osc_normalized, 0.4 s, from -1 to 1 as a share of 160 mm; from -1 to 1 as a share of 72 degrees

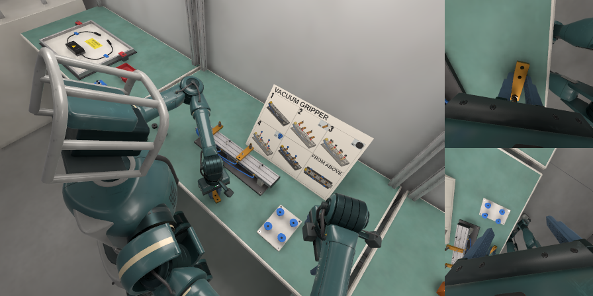R 386 -350 276, 0 0 -100, -55 -83 0, 110. L 296 16 14, 0 0 -100, -100 3 0, 24. Base. Camera 97 -398 923, 30 53 -80, 87 -49 0

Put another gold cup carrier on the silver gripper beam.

[0.000, 0.000, 0.000, 0.000, 0.000, 0.000, -1.00, 0.029, -0.001, 0.156, 0.003, 0.006, 0.034, 1.00, 0.000, 0.000, 0.000]
